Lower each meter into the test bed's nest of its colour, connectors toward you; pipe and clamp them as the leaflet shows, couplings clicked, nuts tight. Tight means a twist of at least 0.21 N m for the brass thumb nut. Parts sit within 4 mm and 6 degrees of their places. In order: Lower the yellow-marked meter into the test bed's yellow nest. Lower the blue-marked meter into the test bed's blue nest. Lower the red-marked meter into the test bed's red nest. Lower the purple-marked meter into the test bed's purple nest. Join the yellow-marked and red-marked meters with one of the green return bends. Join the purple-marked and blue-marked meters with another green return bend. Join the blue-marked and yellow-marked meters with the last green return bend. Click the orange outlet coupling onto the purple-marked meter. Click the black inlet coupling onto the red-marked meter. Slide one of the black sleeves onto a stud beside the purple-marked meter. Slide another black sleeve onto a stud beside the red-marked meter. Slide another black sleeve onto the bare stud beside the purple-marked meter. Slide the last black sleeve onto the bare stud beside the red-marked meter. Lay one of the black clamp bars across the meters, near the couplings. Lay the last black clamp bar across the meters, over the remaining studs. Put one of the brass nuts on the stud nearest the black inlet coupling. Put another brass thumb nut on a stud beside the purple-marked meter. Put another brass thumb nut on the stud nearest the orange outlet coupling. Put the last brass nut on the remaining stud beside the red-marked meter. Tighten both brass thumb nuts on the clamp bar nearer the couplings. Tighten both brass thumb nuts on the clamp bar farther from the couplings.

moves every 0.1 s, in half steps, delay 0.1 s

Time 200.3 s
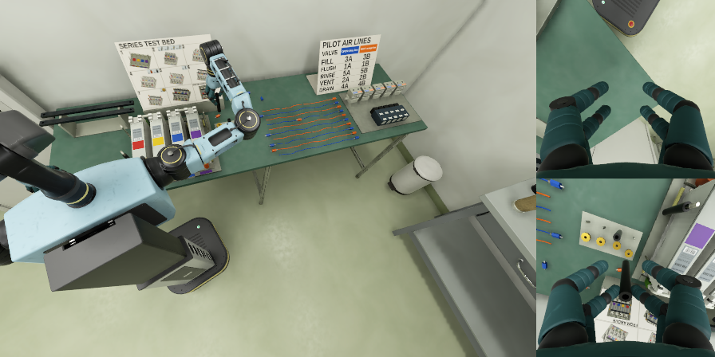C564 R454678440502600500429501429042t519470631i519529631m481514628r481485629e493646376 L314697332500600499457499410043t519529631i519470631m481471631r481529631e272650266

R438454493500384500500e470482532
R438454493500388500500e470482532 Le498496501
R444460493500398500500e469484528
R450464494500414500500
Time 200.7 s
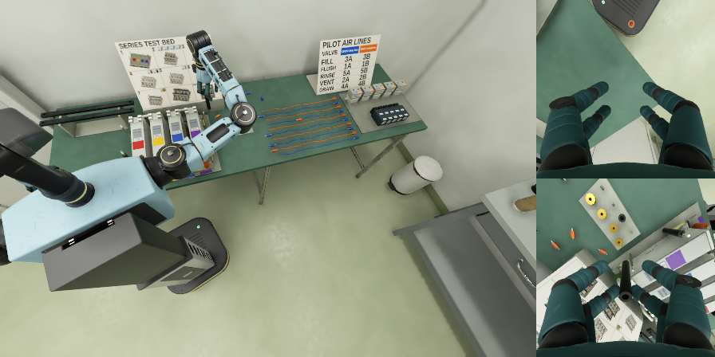C564 R446672438501600501476501403042t519470631i519529631m481514628r481485629e489644380 L314697332500600499457499410043t519529631i519470631m481471631r481529631e272649266

R467476495500442500500
R482486497500468500500
hold
hold
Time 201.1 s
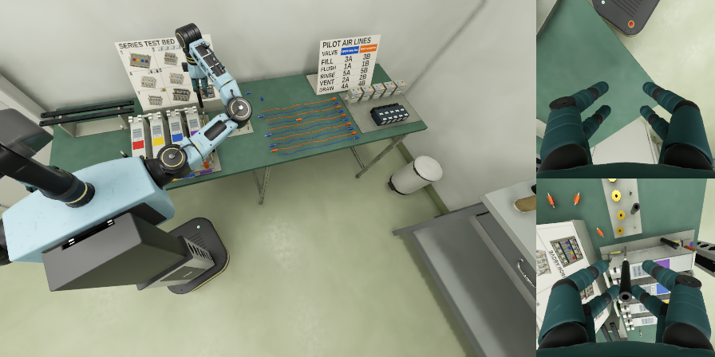C564 R439668437501600501515501401042t519470631i519529631m481514628r481485628e486642383 L313697332500600499457499410043t519529631i519470631m481471631r481529631e272650266

hold
hold
R501508498
R502520499
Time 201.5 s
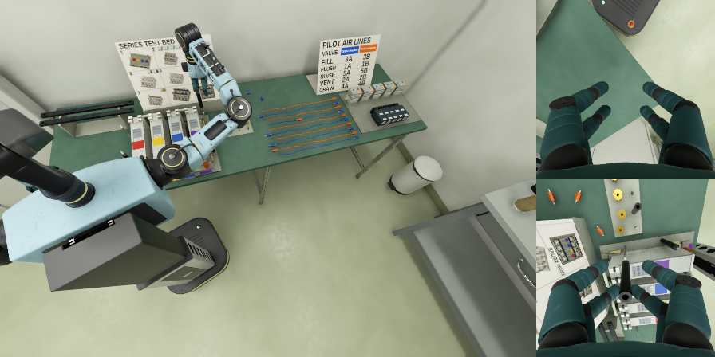C564 R439668437501600501516501401042t519470631i519529631m481514628r481485628e486642383 L314697332500600499457499410043t519529631i519470631m481471631r481529631e272650266

R504532501
R502540501
R502540499
R499536498
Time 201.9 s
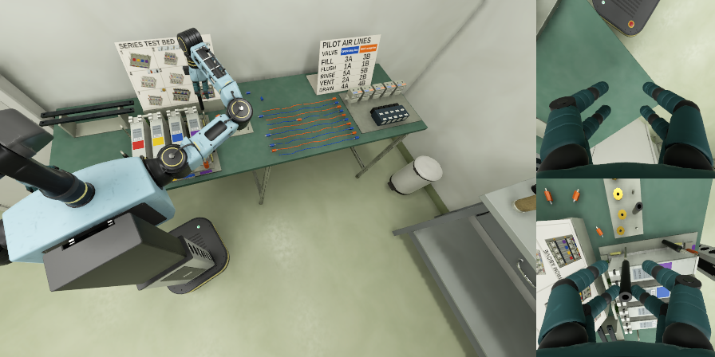C564 R440674438501600501516501401042t519470631i519529631m481514628r481486628e487644382 L314697332500600499457499410043t519529631i519470631m481471631r481529631e272650266

R499524496501498502500
hold
hold
hold
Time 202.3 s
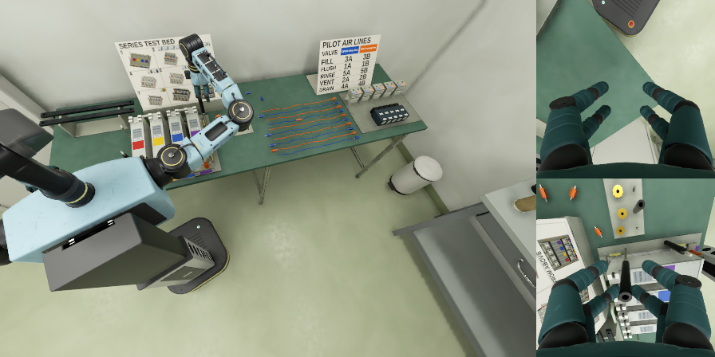C564 R440677437501600501517501401042t519470631i519529631m481514628r481486628e488644382 L314697332500600499457499410043t519529631i519470631m481471631r481529631e272650266

hold
R501508498
R501518498
R501528498
R501532496
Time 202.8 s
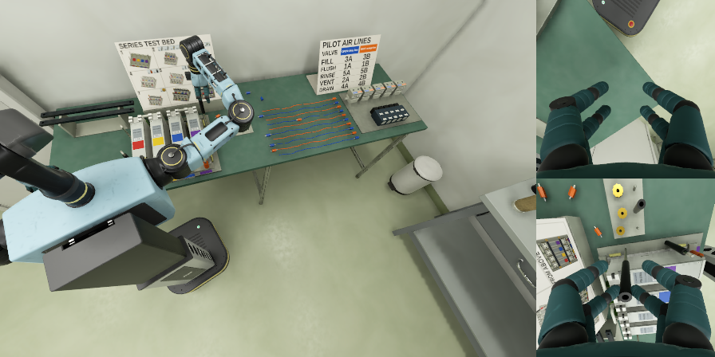C564 R440679437500600501517501401042t519470631i519529631m481514628r481486628e488645381 L314697332500600499457499410043t519529631i519470631m481471631r481529631e272650266

R499524496
hold
hold
hold
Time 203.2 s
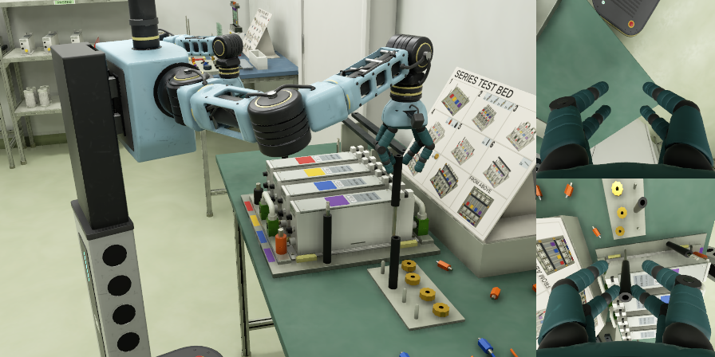C523 R562603514501600500400501492042t519470631i519529631m481513628r481486628e501566470 L469617649499600500414499551043t519529631i519470631m481471631r481529631e407570697

hold
R497518499
R498536501
R497554499
R496560501
